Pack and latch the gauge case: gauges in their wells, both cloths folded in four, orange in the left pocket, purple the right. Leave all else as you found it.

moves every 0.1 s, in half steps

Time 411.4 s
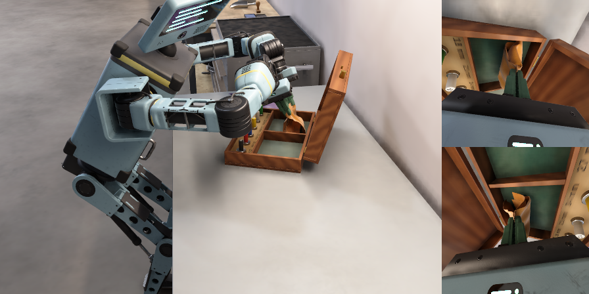C528 R553674642547586517413543525002e503637560 L559674661531586460587457475002e517642754

R483510504501500506500 L483508504501500504500
R481512505503500506500 L481512505503500508500
R481512505503500506500 L481514507503500508500
R481514503503500508500 L483514506503500508500
R481516505503500510500 L483514506503500508500
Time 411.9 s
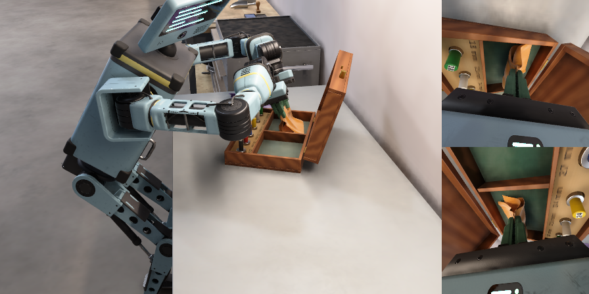C528 R549677643543589519411537526002e503639560 L554677662527588462589462474002e516643755

R483518504503500510500 L483516506503500510500
R483518504503500510500 L483518506503500510500
R483518504503500510500 L485520506503500510500
R485520504503500510500 L485520506504500513500
R487522504502500512500e500506500 L489520505504500513500
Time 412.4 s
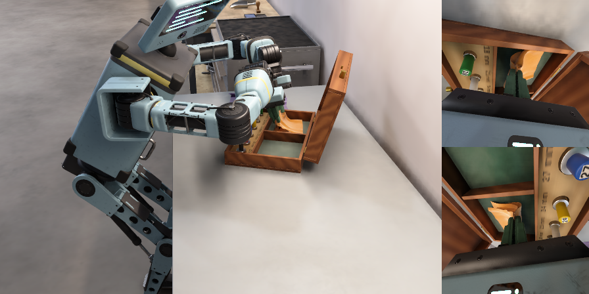C528 R544682644533592521407527527002e504643560 L550682664517592464592473473002e516645755

R490522503504500513500 L490520503505500511500
R492520503505500511500 L492522503505500511500
R494520503505500511500 L494524503503500510500
R494520501503500510500 L494522501503500510500
R496518501503500510500 L496518501503500510500
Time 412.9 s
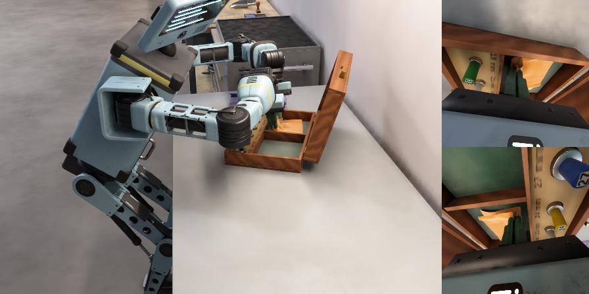C528 R541688645523594524405516527002e503646559 L547688664507594467595483472002e517647753

R498514500501500508500 L498512500503500508500
R498510500501500504500 L498510500
R498506500502500502500
R500502500
hold
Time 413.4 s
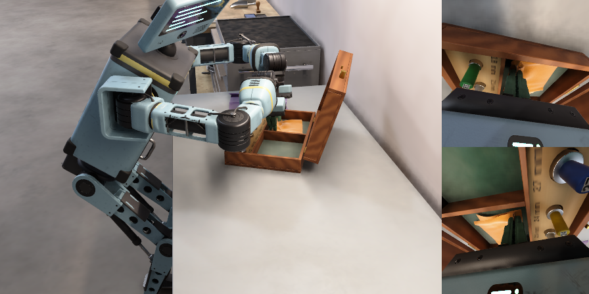C528 R541690645519595525405512527002e503648560 L547690664504595468595487472002e517648753

hold
hold
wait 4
R500500500500500500514 L502500500500500502514
R500500500500500500511 L502500500500500502511
hold
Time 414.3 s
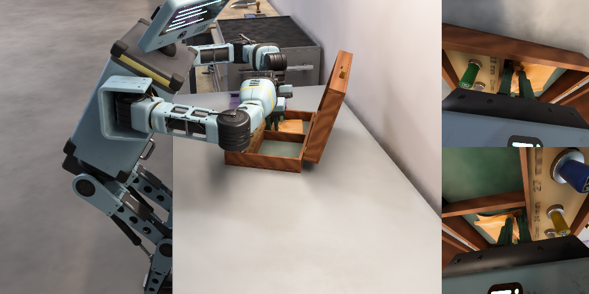C528 R541690645519595525405512528013e503648560 L547690664503595468595488472013e517648752

L498500500500500500496
hold
L500500500
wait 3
L500500500500500500504
hold
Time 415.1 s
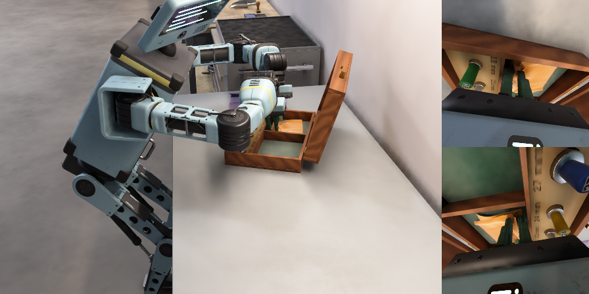C528 R541690645519595525405512528013e503648560 L547690664503595468595488472015e517648752

hold
L500500500500500500496
hold
hold
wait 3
L500500500500500500504
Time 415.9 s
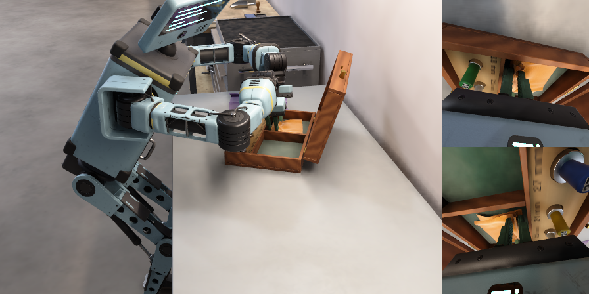C528 R541690645519595525405512528013e503648560 L547690664503595468595488472011e517648752

hold
hold
L500500500500500500496
hold
hold
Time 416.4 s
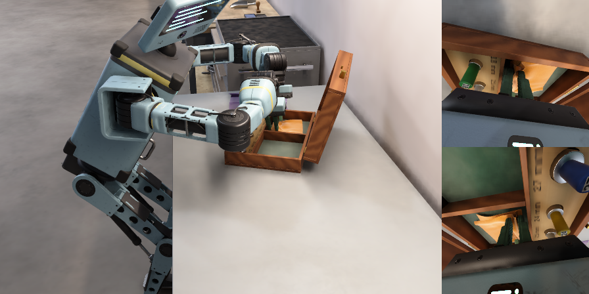C528 R541690645519595525405512528013e503648560 L547690664503595468595488472011e517648752

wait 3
L500500500500500500504
hold
hold
L500500500500500500496
hold
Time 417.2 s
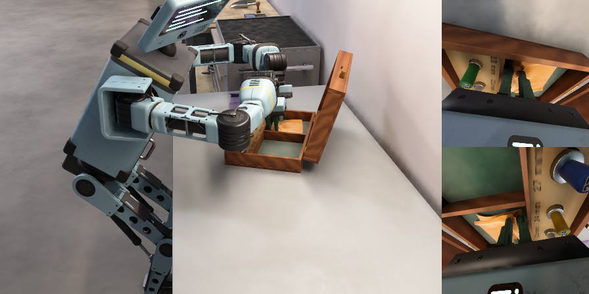C528 R541690645519595525405512528013e503648560 L547690664503595468595488472011e517648752

hold
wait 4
L500500500500500500504
hold
hold
L500500500500500500496
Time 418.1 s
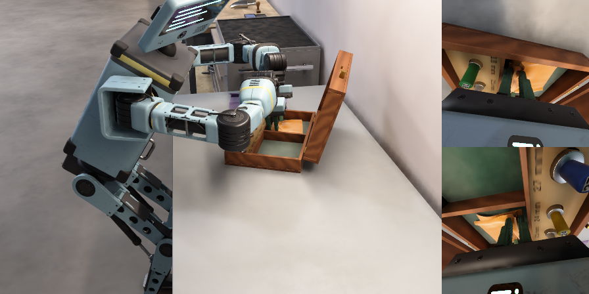C528 R541690645519595525405512528013e503648560 L547690664503595468595488472015e517648752

hold
hold
hold
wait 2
L500500500500500500504
hold
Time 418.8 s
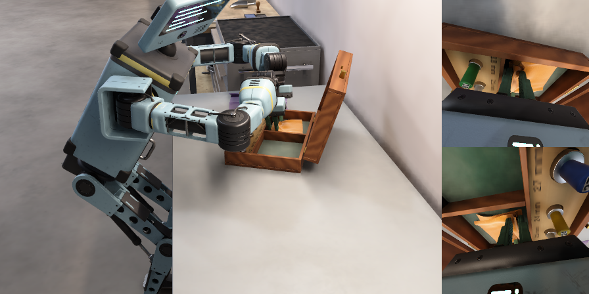C528 R541690645519595525405512528013e503648560 L547690664503595468595488472015e517648752

L500500500500500500496
hold
hold
hold
R500496500 L500496500
R500490500498502500500 L500488498502502500500
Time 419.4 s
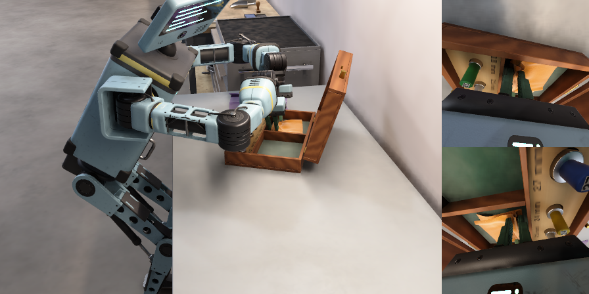C528 R541690645519595525405512528013e503648560 L547689664503595468595488472011e517648752

R500480500 L500480498502502500504e503482494
R500474502 L500476500
R500470502 L500470502
R502468500 L500468500500500500497
R502464500 L500466500
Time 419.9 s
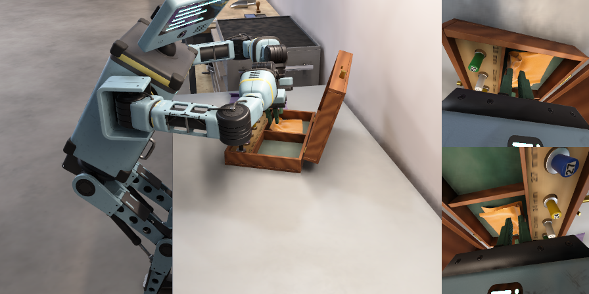C528 R541682645519595524405512528013e504644561 L547682664503595469595488471012e518644751

R502464500 L500464500
R500466500498500498500 L502464498
R500466498 L502466498498500498500
R500466500498500498500 L502466500
R502464500499500496500 L502466500499500496500
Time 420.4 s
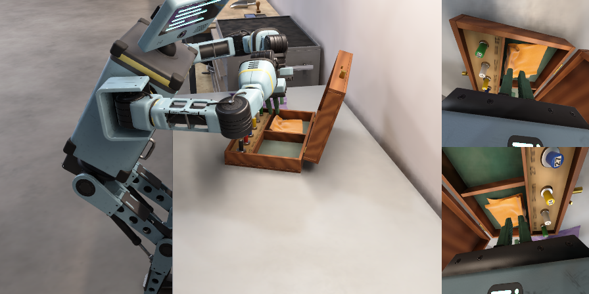C528 R541672645521595523405514528013e504639562 L548672664504595468595486472012e518640751

R502466500 L502466498
R502472498501500496500e498478500 L500470498501500496500e498478500
R502478498499500496500 L500476498
R502484498 L500484500498500498500
R502490500 L500492500
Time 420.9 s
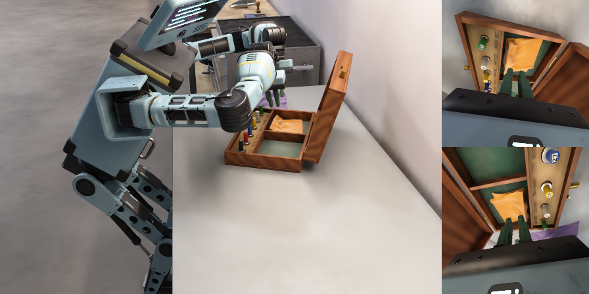C528 R542666645524594523406517528013e504634562 L548666664507594467594483472012e518636750

L502496500
hold
L500500500
hold
R498504500500500500487 L500504502502500500487
R496508499501500504500 L497510504501500504500
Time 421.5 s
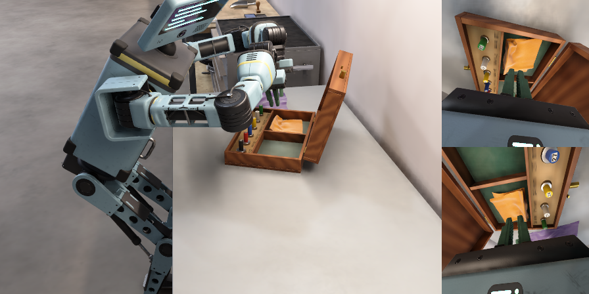C528 R542666645523594523405517528004e504634562 L548666664506595468594484471000e518636750

R496516499505500509500 L495518503503500508500
R494522501504500513500 L495522505505500511500
R494528501504500515500 L495526505504500513500
R494530501504500515500 L495530507504500515500
R494532501504500515500 L495534507504500515500
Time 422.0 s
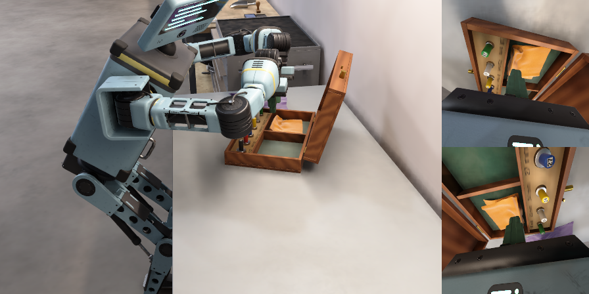C528 R540673645512596526404504528000e504639562 L546673666495596471596496471000e518639750

R494532499504498513500 L495532505504498513500
R494532499504498513500 L495534503504498513500
R496534499505500511500 L495534503504500513500
R496532501503500510500 L498532502503500510500
R498528500503500508500 L498528502501500506500
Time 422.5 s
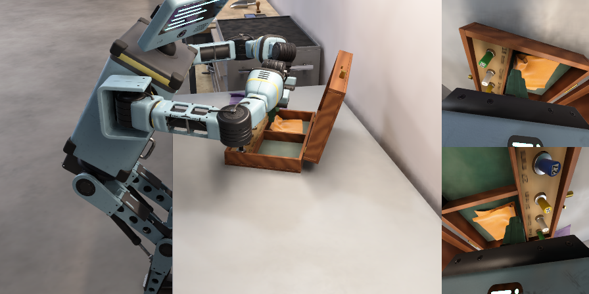C528 R539681645501595530404492527000e504645562 L545682666485595474596507472000e519644748

R498524500503500506500 L498522502501500504500
R500518500 L500516500501500504500e500500498
R500510500500500502500 L500510500
R500504500 L500504500
hold
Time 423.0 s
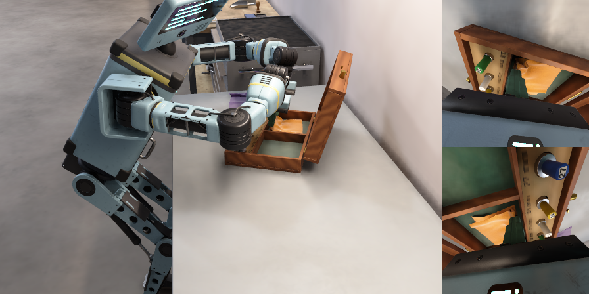C528 R539685645498595531404490528000e504648562 L545685667483595475595510472000e519645748

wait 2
R500502500 L500502500
R500508500 L500506500
R502512500 L502510500
R502512498 L502512500
R502510500 L502512498
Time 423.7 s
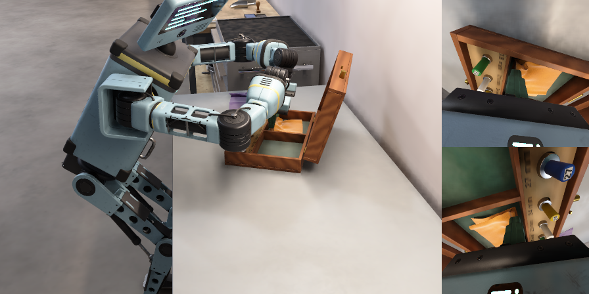C528 R539687645498595531404490528000e504649562 L545687667483595475595510472000e519646748

R502510500 L502512498
R502512500 L502512500
R502512498 L502512500
R502512498 L502510500
R500512498e501500496 L502510498
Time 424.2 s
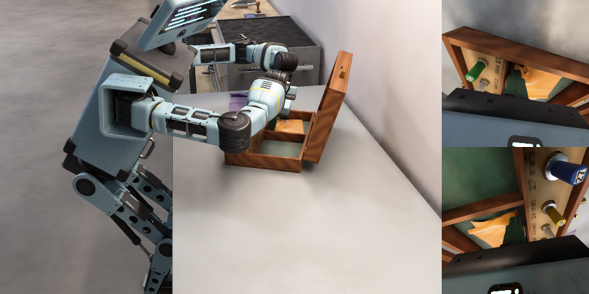C528 R540690645499595531404490528000e504651561 L546690666483595475595510472000e519647747

R500512500e500498498 L502512498
R502510500 L500510500
R504510501 L502510500
R502514500 L502514500
R502510500 L502510500
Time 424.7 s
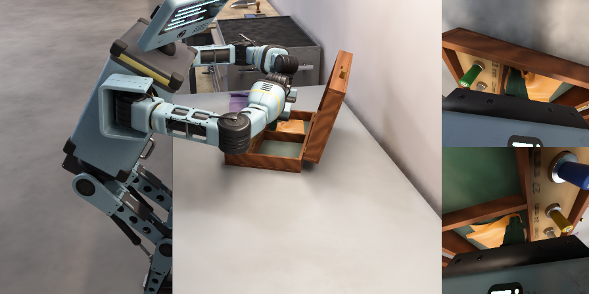C528 R540692645499595531404490528000e504651561 L546692666483595474595510472000e519649747

R500500500 L500500500
hold
hold
hold
hold
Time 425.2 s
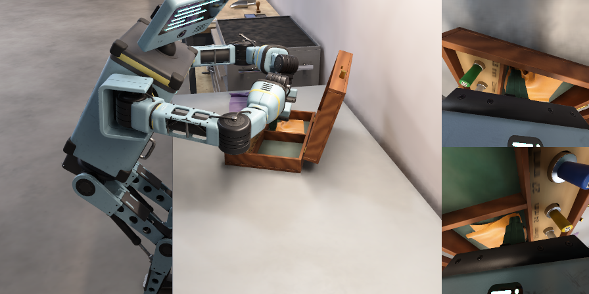C528 R540692645499595531404490528000e504651561 L546692666483595475595510472000e519649747

hold
R500490500500502500500 L500490500502502502500
R500478500 L500478500
R500464498500502498500 L500466500
R498456498 L500460500498500498500
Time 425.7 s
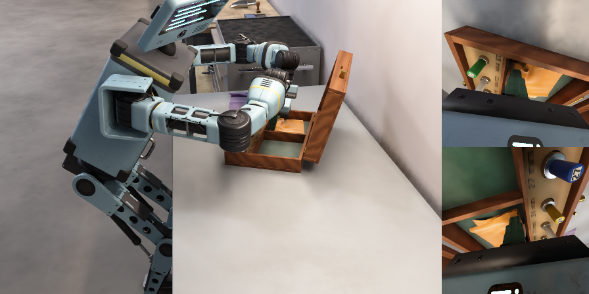C528 R540688645499595531405490529000e504649561 L546688666482595475595511471000e519647746

R498452498499500496500 L500454502499500496500
R499452496497500494532 L501450504499500494532
R506452489495496493500 L509452511501498492500
R513456482491492495500 L517456521503494490500
R522460471485488494500 L526458530510488487500e494462511
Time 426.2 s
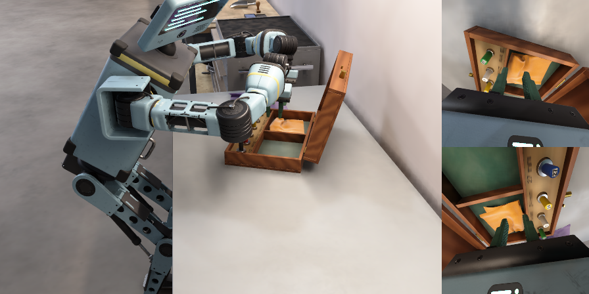C528 R542674641504597525403497525032e504642561 L549674670490597476597504474032e519641748

R531460464481484493500 L531458539514484484500
R536464459479484491500e502458512 L532464543515482482500
R536470463479484491500e500460512 L528472542514482484500
R530478470483486494500 L521480535514486488500
R525484477489490494500 L515484524511490491500
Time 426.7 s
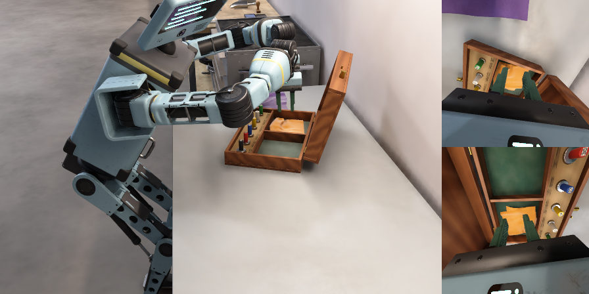C528 R551666632508599509401507511032e505632565 L556666680506599489599493489032e517631751

R512498486494496497500 L508496513506494497500
R505498495
L500500500
hold
hold
B498504501
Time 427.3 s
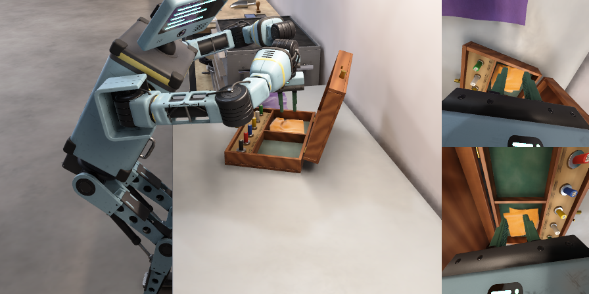C528 R552666631509599508401508510032e505631565 L557665681507599491599492491032e517631751

B496509503
B495511503
B496508502
hold
hold
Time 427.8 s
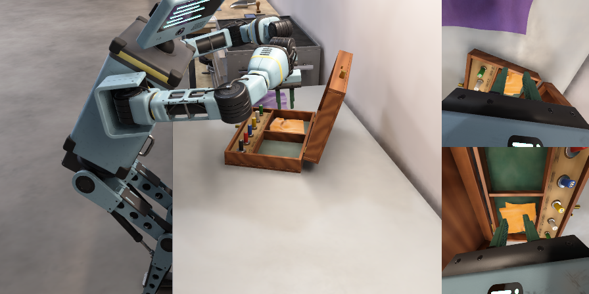C528 R550665636509599508401508509032e504631570 L555665687507599491599492491032e515631756

B500501501
B499503501
B498504501
B498504501
B498505502
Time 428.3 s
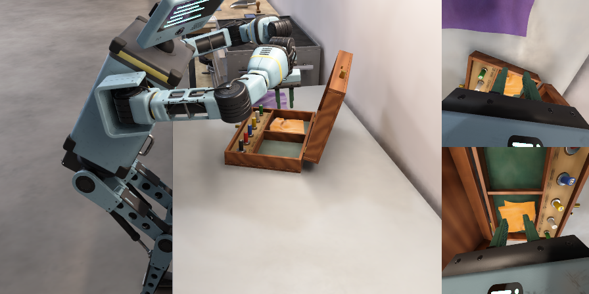C528 R550665638509599508401508509032e504631571 L554665688507599491599492492032e514631758

B497506502
R500500502 B497507502
B497507502
B497507502
B496508502
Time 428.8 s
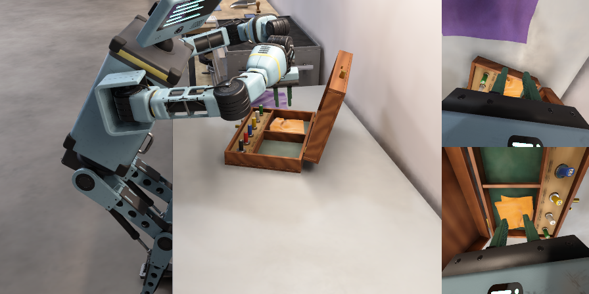C528 R549666643509599508401508508032e503631576 L553665693507599491599492492032e512631762

B496509502
B496509503
B495509503
B495509503
B496510503
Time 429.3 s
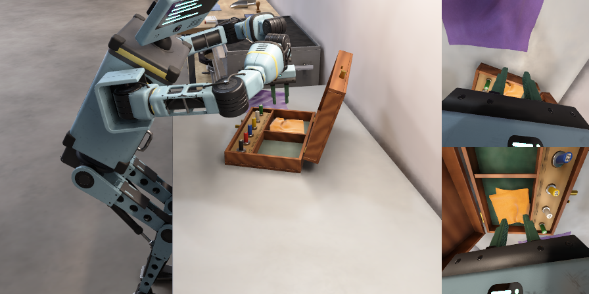C528 R547666650509599508401508507032e502631582 L550665700507599491599492493032e509631768

B496510503
B495510503
B495510503
B496509503
B496509503
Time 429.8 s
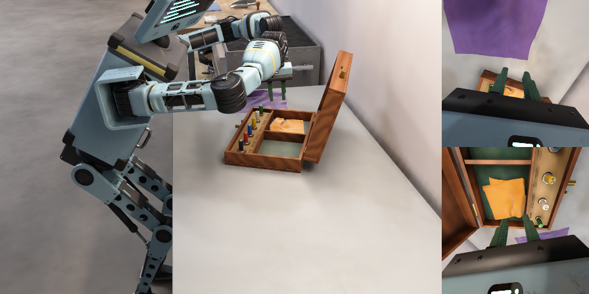C528 R545665657509599508401508506032e501631588 L548665707508599491600492495032e506631775

B496509502
B496509502
B496508502
B496508503
B497507502
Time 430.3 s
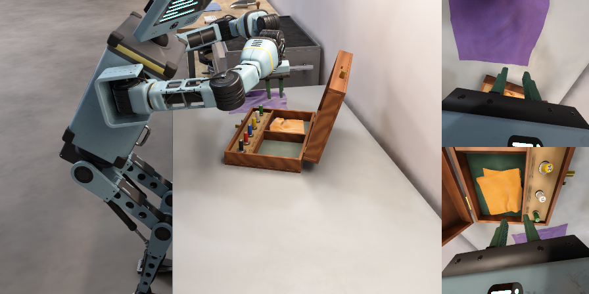C528 R544666663509599509400508505032e500631594 L546665713508599491600492495032e503631781

B497507502
B497506502
B498505502
B498504501
B498504501
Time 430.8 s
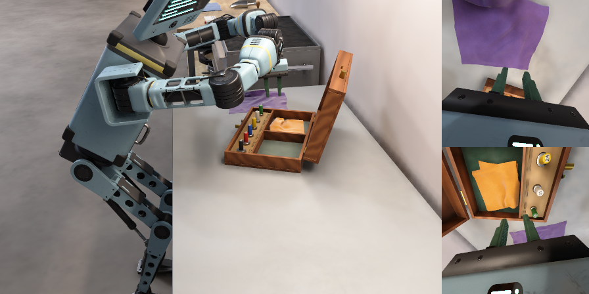C528 R543666667509599509400508504032e500631598 L545665717508599491600492496032e501631785

B498503501
hold
B500501500
hold
hold
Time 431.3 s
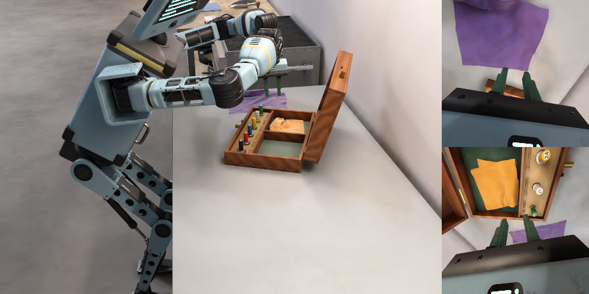C528 R543666668509599509400508504032e499631599 L545665718508599491600492496032e501631786

hold
hold
hold
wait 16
B498500500
B488500500
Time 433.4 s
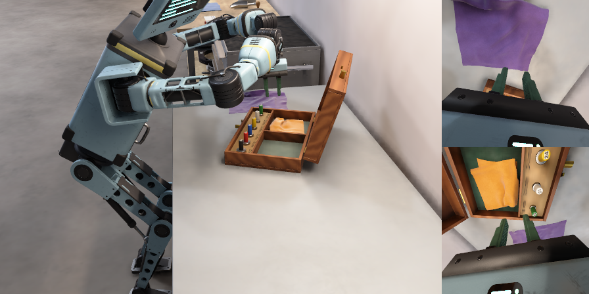C528 R542666668509599509400508504032e499631599 L544665718508599491600492496032e500631786

B473500500
B459500500
B450500500
B448500500
B453500500
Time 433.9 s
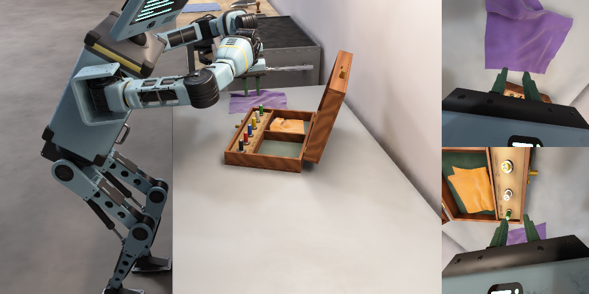C528 R521665669509599509400508504032e478631600 L523665719508599491600492496032e479631787

B465500500
B482500500
B496502501
B501508502
B500516504
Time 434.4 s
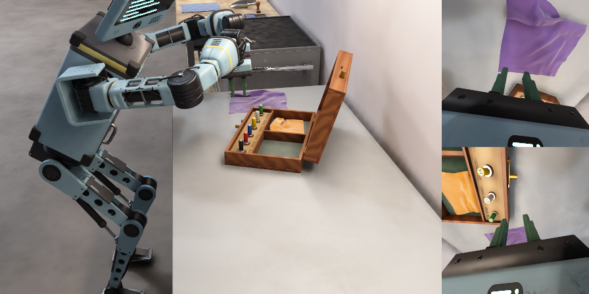C528 R512666670509599509400508504032e468631602 L513666721508599492600492496032e469631789

B497523507
B495528509
B494531509
B494532508
B494529508
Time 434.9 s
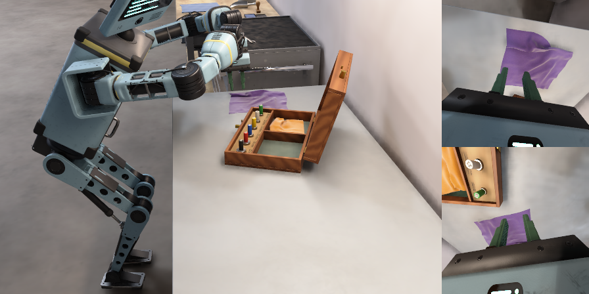C528 R510666690508599509400508501032e469631620 L511665741508599491600492499032e465631807

B495525508
B497519506
B498512503
hold
hold
